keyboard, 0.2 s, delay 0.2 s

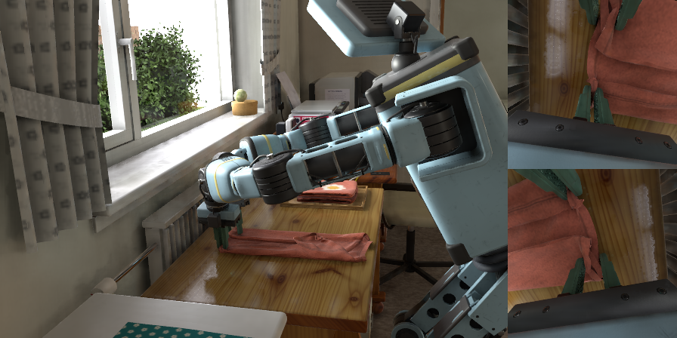R -86 569 1473, 10 98 -18, -93 15 33, 26. L -116 568 1368, 4 99 15, 94 2 -33, 7. Base. Camera 586, -1 25 97, 100 5 0

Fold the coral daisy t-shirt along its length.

R> d2 r1 l1 x6 L> x2
